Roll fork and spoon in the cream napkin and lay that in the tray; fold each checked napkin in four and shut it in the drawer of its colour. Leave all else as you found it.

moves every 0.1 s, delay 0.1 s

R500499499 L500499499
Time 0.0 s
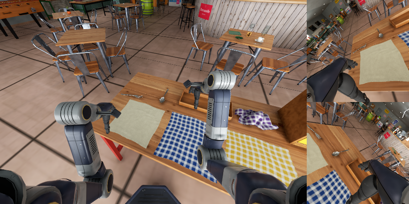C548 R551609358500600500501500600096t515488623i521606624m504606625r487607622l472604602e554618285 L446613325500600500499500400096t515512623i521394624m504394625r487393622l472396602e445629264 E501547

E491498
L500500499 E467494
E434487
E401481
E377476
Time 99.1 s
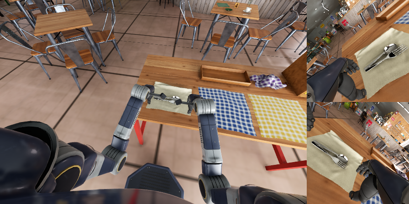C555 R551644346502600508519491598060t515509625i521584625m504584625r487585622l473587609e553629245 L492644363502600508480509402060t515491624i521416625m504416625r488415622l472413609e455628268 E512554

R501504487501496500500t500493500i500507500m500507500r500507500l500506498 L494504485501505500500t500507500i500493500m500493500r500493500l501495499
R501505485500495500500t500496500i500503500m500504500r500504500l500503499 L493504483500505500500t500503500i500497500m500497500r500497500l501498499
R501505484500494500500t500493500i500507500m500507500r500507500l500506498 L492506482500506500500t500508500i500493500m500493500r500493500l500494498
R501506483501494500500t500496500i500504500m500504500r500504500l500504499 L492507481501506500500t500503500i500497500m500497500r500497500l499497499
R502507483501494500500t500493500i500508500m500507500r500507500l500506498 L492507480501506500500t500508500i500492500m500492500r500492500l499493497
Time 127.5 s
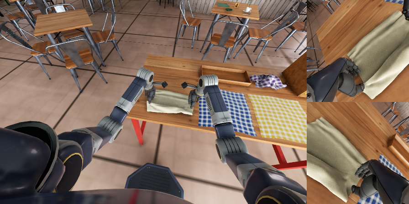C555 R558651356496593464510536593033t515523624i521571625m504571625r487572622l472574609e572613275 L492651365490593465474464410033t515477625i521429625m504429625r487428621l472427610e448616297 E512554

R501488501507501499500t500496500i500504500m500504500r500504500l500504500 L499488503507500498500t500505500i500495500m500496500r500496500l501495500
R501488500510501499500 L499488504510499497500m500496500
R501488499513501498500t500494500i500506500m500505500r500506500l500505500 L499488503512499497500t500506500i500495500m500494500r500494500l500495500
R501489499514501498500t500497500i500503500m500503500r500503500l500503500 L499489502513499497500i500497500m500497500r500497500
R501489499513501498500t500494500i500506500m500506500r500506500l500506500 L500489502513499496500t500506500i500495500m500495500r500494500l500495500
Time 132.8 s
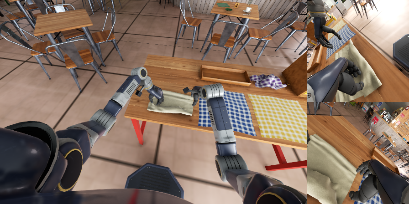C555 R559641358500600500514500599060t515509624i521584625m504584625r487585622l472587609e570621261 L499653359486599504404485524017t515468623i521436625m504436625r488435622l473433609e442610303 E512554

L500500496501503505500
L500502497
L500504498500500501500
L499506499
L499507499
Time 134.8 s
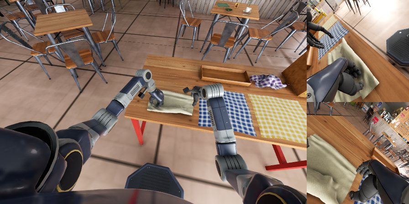C555 R559641358500600500514500599060t515509624i521584625m504584625r487585622l472587609e570621261 L498657358480598506406479527019t515470624i521436626m504436625r488435622l473433609e443610303 E512554

hold
L499500499501500501500t500504500i500494500m500496500r500497500l500497500
L498500499501500503500i500494500
L498500499502500506500t500507500i500490500m500494500r500494500l500494500
L498499500502500508500i500491500
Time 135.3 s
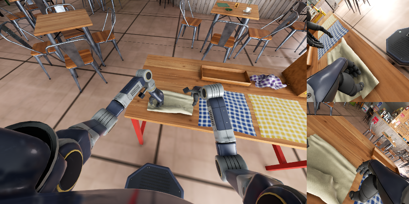C555 R559641358500600500514500599060t515509624i521584625m504584625r487585622l472587609e570621261 L498656358477597507407476527026t515473624i521433625m504432625r488432622l472430609e443610303 E512554

L497499500502500507500t500506500i501488500m500494500r500493500l500494500
L497500500502500505500i501489500
L498498500501500503500t500504500i501489501m500496500r500496500l500496500
L498496500500498500500i500490501
L498493500499495497500t500503500i500491501m500497500r500498500l500497500
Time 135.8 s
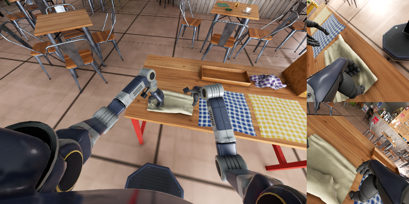C555 R559641358500600500514500599060t515509624i521584625m504584625r487585622l472587609e570621262 L497655359468594509409467526042t515481624i521422625m504425625r487425622l472423609e443609305 E512554

L499489501499492495500
L499485502499490493500t500503500i500501500m500497500r500497500l500497500
L499484502499488493500i500505500r500498500
L498486502499488493500t500503500m500498500r500497500l500498500
L499489502500488494500
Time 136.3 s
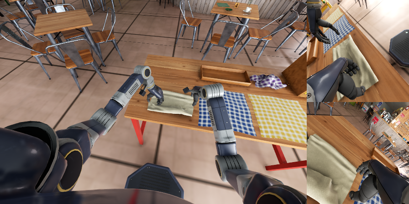C555 R559641358500600500514500599060t515509624i521584625m504584625r487585622l472587609e570621261 L496649359477597503403477509049t515484624i521419625m504422625r487422622l472419609e441611302 E512554

L499492502500487495500m500499500l500498500
L499494503500487496500m500499500l500499500e495502497
L499495503500487497500t500501500r500499500l500499500
L499496504500487498500
L499497504501486498500i500499500m500499500l500499500
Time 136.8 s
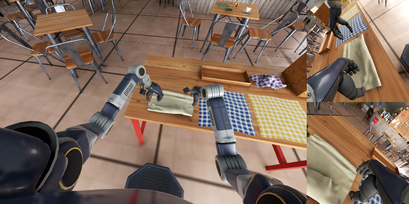C555 R559641358500600500514500599060t515509624i521584625m504584625r487585622l472587609e570621261 L496645361485599498402485485051t515486624i521420625m504420625r487420622l472418609e439613299 E512554

L499497505501484498500
L499497506501483498500t501501500m500499500r500499500
L499496506501483498500
L499497506502483498500t500501500i500499500m500499500l500499500
L499497507502483498500
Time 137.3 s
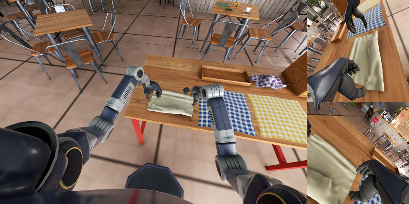C555 R559641358500600500514500599060t515509624i521584625m504584625r487585622l472587609e570621261 L496644365490599496411489456052t515487624i521419625m504419625r487419622l472417609e439616295 E512554

L498497508502483498500t500501500m500499500r500499500
L499497507502482499500
L499498507502482499500t500501500i500499500m500499500r500499500l500499500
L499498507502483498500
L498498507502483499500t500501500r500499500
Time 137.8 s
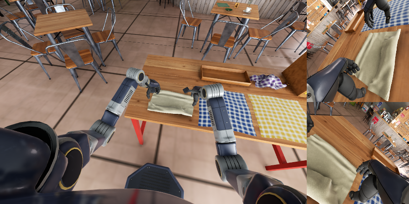C555 R559641358500600500514500599060t515509624i521584625m504584625r487585622l472587609e570621261 L495643369495600497430494429055t515488624i521418625m504418625r487418622l472415609e441618292 E512554

L498498507502484499500
L499498507502485499500t500501500i500499500m500499500r500499500
L499498506501485499500
L499498506501486499500t500501500r500499500l501499500
L500498505502487499500
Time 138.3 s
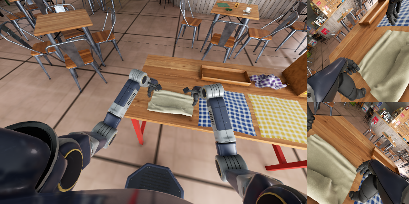C555 R559641358500600500514500599060t515509624i521584625m504584625r487585622l472587609e570621261 L495642374498600498454497411056t515489624i521417625m504417625r487417622l472415609e443619292 E512554

L499498505502488499500t500501500i500499500m500499500r500499500
L499499504501490499500
L499499504501491500500t500502500m500499500r500499500l500499500
L499499503501493500500
L500499501500495500500
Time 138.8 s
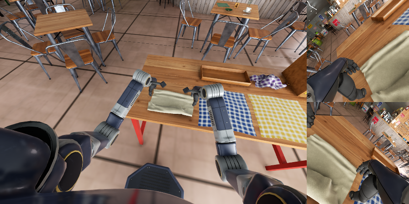C555 R559641358500600500514500599060t515509624i521584625m504584625r487585622l472587609e570621261 L494642377499600500473500404059t515490624i521416625m504416625r487416622l473413609e445619292 E512554

hold
hold
L499499499
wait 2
R501502506t500501500r500498500l500497500 L502502504t500499500r500502500l500503500
R503505513t501506500i500497500m500499500r500496500l500495500 L505505509t500494500i500503500m500501500r500505500l500505500
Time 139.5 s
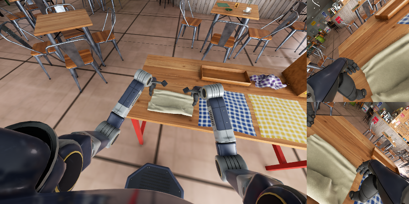C555 R560642358500600500514500599060t515509624i521584625m504584625r487585622l472587609e571621262 L494642377500600500476500403060t515491624i521416625m504416625r487415622l473413609e446618293 E512554

R505508519499501500500t500504500m500497500r500497500l500498500 L507508514499499500500t500496500m500503500r500503500l500502500
R506509522t500504500i500498500m500499500r500495500l500496500 L508509516t500495500m500501500r500505500l500504500
R505509523t500510499i500494500m500496500 L510509517t501490500i499506500m500504500
R505510522500501500500t500504500i500495500m500495500r500495500l500496500 L509510517499500500500t500496500i500505500m500505500r500505500l500504500
R505510521499501500500t500504500i500495500r500496500l500496500 L508510515499499500500t500497500i500505500l500504500
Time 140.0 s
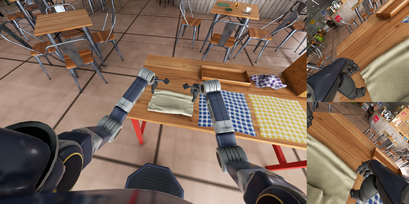C555 R562647369500600498515502599047t515518624i521579626m504581625r487578622l472580610e572616271 L499647386499600498476498403046t515482624i521422625m504419625r487422622l473420609e450613299 E512554

R504510519t500502500i500495500m500495500r500495500 L507510514t500498500i500505500m500505500r500505500l500504500
R502510514500500500500t500503500m500495500l500496500 L506511510m500505500l500504500
R502510508t501500500i500499500m500499500 L503510506500500500500t499500500i500501500m501500500
R501510503t500506499i500496499m500498499 L501510502t500494499i500503499m500501499
R500511500t500501500i500499500m500498500 L500511499t500499500i500501500m500502500
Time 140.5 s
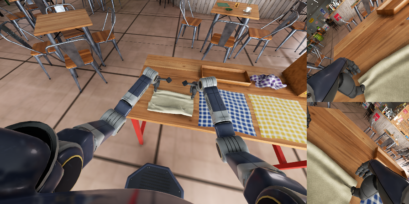C555 R564653377500600497516503599039t515520624i521573625m504575625r487573622l472575610e571612276 L502653392499600496477496403039t515480624i521427625m504425625r487427622l473425609e453610303 E512554

R499511499t500505500i500497500 L500511498t500495500i500503500
R499511499t501509499i500495500m500497500 L500511499t501490498i500506499m500504500
R500509499t500498500i500501500m500499500 L499509499t500502500i500499500m500501500
R500507499 L499507499
Rm500501500
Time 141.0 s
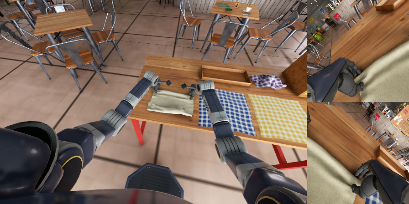C555 R564659378500600497516503599029t516526624i521569625m504572625r487573622l472575610e570613275 L502659392499600497477497403028t516474623i521432625m504429625r487427622l473425609e453611302 E512554

R500502499 L499503498i500495501
Ri500504500 Lm500499501
Ri500504501 Li500495501m500499501
Rt500502501i500501501m500498501r500497500l500497500 Lt500497501i500498501m500502501r500503500l500503500
Rt500505499i500500501m501500500r500494500l500494500 Lt500495500i500500501m500501500r500506500l500506500
Rt501513497i500495499m500497499r500494500l500494500 Lt501488498i500505499m500503499r500506500l500506500
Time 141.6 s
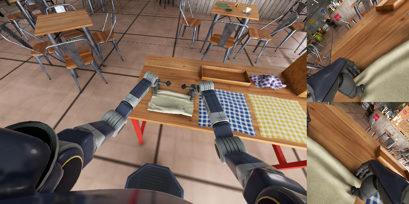C555 R564659378500600498516502599033t515522624i521569625m504571625r487571622l472574610e571613276 L502659392500600498477498403033t515478624i521430625m504429625r487429622l472426609e453611302 E512554

Rt501519495i500491498m500495499r500495500l500495500 L499503499t501481495i500510498m500506499r500506500l500506500
Rt501510498i500494499m500496500 Lt500500501i500502500m500503500r501500500l500500499
Rt501509498i500494499m500496500r500498500l500498500 Lt500502501m500500501r500502500l500502500
Rt501508498i500494499m500496499r500497500l500497500 Lt500497499i500502500m500501500r500503500l500503500
Rt501509498i500494499m500495499r500497500l500496500 Lt501483494i500507498m500504499l500504500
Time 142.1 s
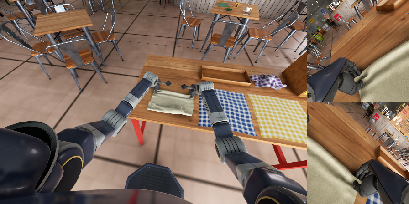C555 R564659378500600497516503599009t516539620i521561624m504566624r487565622l472567610e570613276 L502659392499600498477497403020t516469624i521436624m504433625r488434622l472432609e453611302 E512554

R500500499i500495499m500495499r500496500 L500502499i500508498m500505499r500503500
Rt500505499i500496499m500496500r500496500l501496500 Lt501489496i500507498m500504499r500502500l500502500
Rt500506498i500495499m500497500r500496500 Lt501495499i500504499m500503500r500502500l500502500
Ri500494499m500497500r500497500l500497500 Lr500502500l500502500
Rt500507498r500498500l500497500 Lt501495499i499505499m500502500r500502500l500502500
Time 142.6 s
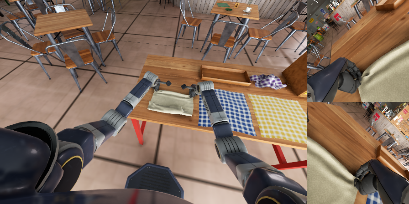C555 R564659378500600497516503599000t517544620i521558624m504560623r487559622l473562610e571613276 L502659392499600497477497403000t516455619i521442623m504439623r488439622l472437609e453611302 E512554

Ri499493498m500497500r500498500 Lt501494498i499506499m500502500r500502500l500502500
Rt500508497i499492498r500498500l500497500 Li500507499m500503500r500502500l500502500
Rt500509497m500498500r500498500 L499501499t501493498i500507498r500502500l500503500
R500500500i500491497m500498499r500498500l500498500 Li500508498m500502500r500503500
Rt501510496i500491497m500498500r500498500l500498500 Lt501492497m500502499l500502500
Ri500490497m500498500r500498500 Li499509498m500502500r500502500l501502500
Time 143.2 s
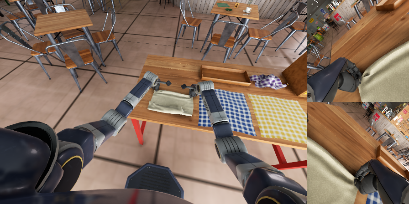C555 R564659378500600497516503599000t516545621i521557625m504556623r487556622l472557610e571613276 L502659393499600497477497403000t516454620i521442624m504442623r488443622l472441609e453611302 E512554

Rt501510496m500498500r500498500 Lt501492497i499509497m500502500r500502500
Rt501511496l500499500 L500501499m500502500l500502500
Ri499490496m500498499l500499500 Lr500502500l500502500
Rt501512495i499489496r500499500l500498500 Lt502494498i500507498m500502500
Rm500497499
Rr500499500 Lt502493497r500501500l500501500
Rt501512495 Lt502492497i500508497m500503499r500502500l500502500
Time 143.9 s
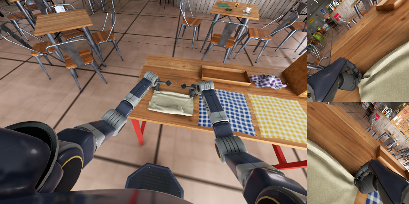C555 R564659378500600497516503599000t516545622i521557625m504554623r487552622l472554610e571613276 L502659393499600497477497403000t515450620i521446624m504446624r488447622l472445609e453611303 E512554

Rr500499500
R499500499 L500501498i499508497
R499497497t501513495 L499497496500500500500
R499492494501500500500 L498492493501500500500
R499487492503500500500i499488496 L497486492502501500500i499509497r500501500e492504496
R498484491503499500500l500499500e505504492 L497483491503501499500t502492496
R498483491503499499500m501497499r500499500 L498483490503500499500l500501500
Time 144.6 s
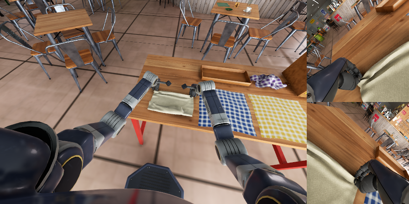C555 R563655376500600499516501599000t516545622i521557626m504554623r487552622l472554610e571615272 L501655390499600499477499403000t515450620i520446625m504446623r488448622l472446609e450613300 E512554

R499483491502499499500t501513494i499487495 L498484490503500499500m500502499
R498485491502499500500 L498485490502501499500t500509505i501501501m500500502r500504500l500503500
R499486492502500500500 L498485491502501500500t500507505i501503501m500501502l500504500
R499488493502500500500 L498488493502500500500m500502501r500499500l500499500
R499491494502500500500 L498491494t501499499i500505498m500501499l500498500
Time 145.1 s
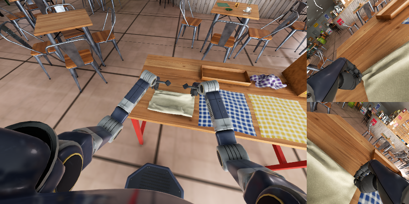C555 R563647372500600504514496599000t517545622i521557626m504554624r487551622l472553610e572617269 L501647385501600504476504403000t515456624i521447626m504447625r487452622l472450609e448616296 E512554

R499495497 Lt502489496i499508497m501504499r500497500
Lt503481492i499512495m501505498
R500499499 Lt503480491i498513495m501506498
R500499499 L500499499
L500499499501501500500t503483492i498512495
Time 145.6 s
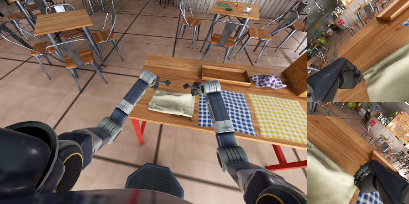C555 R563645371500600505514495599000t517545622i521557626m504554624r487551622l472553610e572618268 L500645385501600505476505403000t514453623i521449626m505448625r487449622l472447609e448616296 E512554

Lt503484493
L500499499500500500500
L500499499
Li499511495
Lt503485493
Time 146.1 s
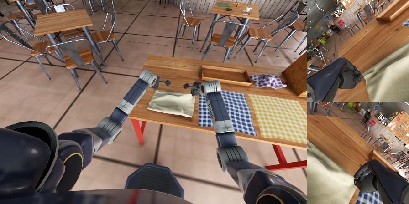C555 R563645371500600505514495599000t517545622i521557626m504554624r487551622l472553610e572618268 L500645385501600505475505403000t514453623i521449626m505448625r487449622l472447609e448616296 E512554

Lt503484493
Lt503483492i498512495
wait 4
Lt504484493
hold
Li500513495
hold
Li500512495m500505497
Lt503486494
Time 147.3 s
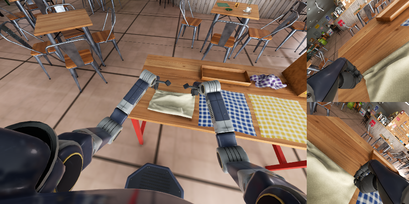C555 R563645371500600505514495599000t517545622i521557626m504554624r487551622l472553610e572618268 L500645385501600505475505403000t514452623i522450625m504448625r487449622l472447609e448616296 E512554

hold
Lt503484493
hold
hold
hold
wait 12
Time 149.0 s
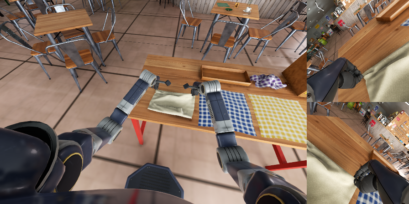C555 R563645371500600505514495599000t517545622i521557626m504554624r487551622l472553610e572618268 L500645385501600505475505403000t514452623i522450625m504448625r487449622l472447609e448616296 E512554

hold
hold
hold
hold
hold
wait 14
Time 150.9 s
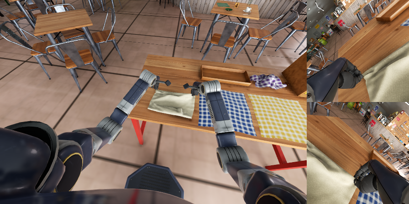C555 R563645371500600505514495599000t517545622i521557626m504554624r487551622l472553610e572618268 L500645385501600505475505403000t514452623i522450625m504448625r487449622l472447609e448616296 E512554

hold
hold
hold
hold
hold
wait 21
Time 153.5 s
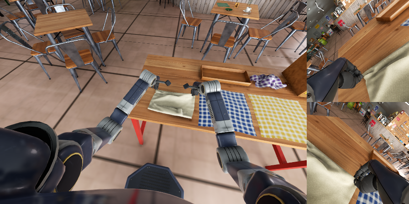C555 R563645371500600505514495599000t517545622i521557626m504554624r487551622l472553610e572618268 L500645385501600505475505403000t514452623i522450625m504448625r487449622l472447609e448616296 E512554

hold
hold
hold
hold
hold
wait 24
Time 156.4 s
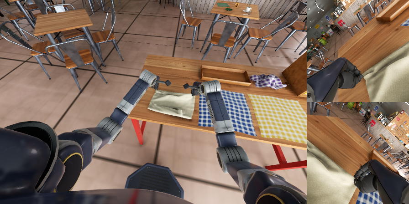C555 R563645371500600505514495599000t517545622i521557626m504554624r487551622l472553610e572618268 L500645385501600505475505403000t514452623i522450625m504448625r487449622l472447609e448616296 E512554

hold
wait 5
L502502501499500500500t503487494i498509496m500504498r500499500l500499500
L504505503t502496498i499504498m500501499r500498500l500498500
L505506504498499500500t501514501i499490500m500491500r500489500l500489500
L505507505497499501500t501510502i499495500m500497500r500496500l500496500
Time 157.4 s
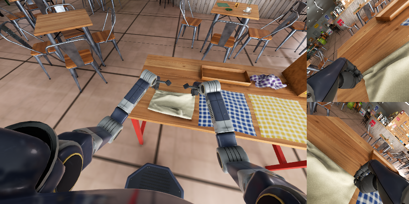C555 R563645371500600505514495599000t517545622i521557626m504554624r487551622l472553610e572618268 L502647386501600504476504403000t514453623i522448626m504447625r487447622l472446609e449615297 E512554

L506508505497499501500t501517502i500488501m500491501r500490500l500492500
L506509504498499501500t500507501i499496500m500497500r500497500l501497500
L504509503t500512500i499489500m500489500r500491500l499489500
L503509502499500500500t500516500i499484500m500486500r500488500l500483500
L501510500t500520500i500480500m500480500r500482500l500484500
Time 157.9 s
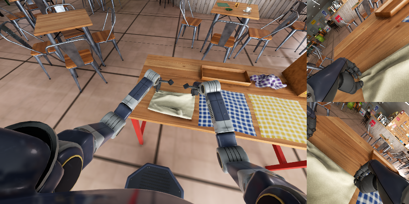C555 R563645371500600505514495599000t517545622i521557626m504554624r487551622l472553610e572618268 L504652388499600499477499403020t515471625i521435626m504436625r487435622l472433609e452612301 E512554

L500511499m500485500r500485500l501488500
L500512499r500490500l501493500
L500511499
L500509499l500498500
L499506499
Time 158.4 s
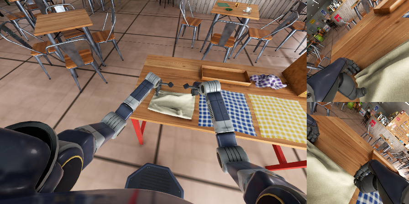C555 R563645371500600505514495599000t517545622i521557626m504554624r487551622l472553610e572618268 L505658388499600498477498403055t515488625i521418626m504418625r487417622l472416610e453613300 E512554

L499504499
hold
hold
Lt500497500i500502500m500503500r500503500l500503500
Lt500494500i500503500m500501500r500507500l500506500
Lt501486499i500506500m500503500
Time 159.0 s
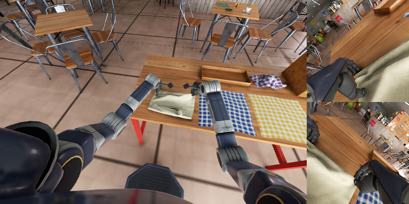C555 R563645371500600505514495599000t517545622i521557626m504554624r487551622l472553610e572618268 L505659389500600500477500403053t515488625i521420625m504419625r487419622l472417610e453613300 E512554

Lt501480497i500511499m500505499l500504500
Lm500506499r500503500l500503500
Lt501487497i500512498m500507499r500505500l500505500
Lt500498500i500507499m500505500r500507500l500507500
Lt499512503i500499501m500502501r500501500l500501500
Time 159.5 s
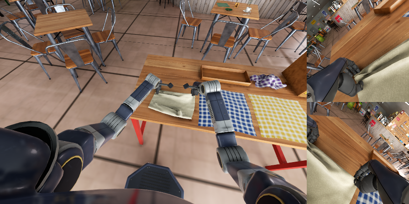C555 R563645371500600505514495599000t517545622i521557626m504554624r487551622l472553610e572618268 L505659389500600499477499403023t516466621i521430624m504427624r487427622l472425610e453613300 E512554

Lt499510503i500499501m500501501r500501500l500501500
Lt499503501m500499501r500503500l500503500
Lt500491498i500503500m500502500
Lt501484496i500506499m500504499
Lt501484496i500508499m500505499
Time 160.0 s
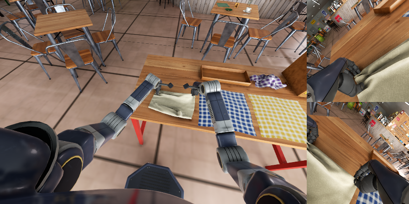C555 R563645371500600505514495599000t517545622i521557626m504554624r487551622l472553610e572618268 L505659389500600499477499403024t515469623i521431625m504428625r487432622l472430610e453613300 E512554

Lt502482494i500512497m500506499r500502500l501502500
Lt501487495i500510497m500506499r500503500l501503500
Lt501489496i499509498m500506499r500504500l500504500
L499501498r500504500l500504500
Lt501491497i499509498m500504500r500503500
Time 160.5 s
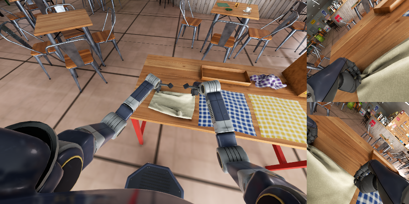C555 R563645371500600505514495599000t517545622i521557626m504554624r487551622l472553610e572618268 L505659389500600499477499403000t516452618i521440623m504437623r487436622l472434610e453613300 E512554

Lt502490496i500510497m500503500r500503500l500503499
Li500511497m500503500r500503500l500503500
Lt502489495m500503499r500503500l500503500
Li499512496
Lt502488494m500503499r500502500l500502500
